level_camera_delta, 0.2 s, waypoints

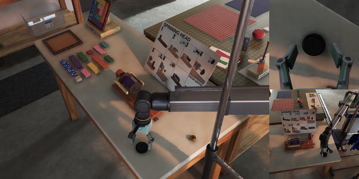R -39 974 660, -9 98 -19, -91 0 42, 70. Camera 1011, -5 70 72, 100 7 0

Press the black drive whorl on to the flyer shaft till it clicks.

R499519500500500500500
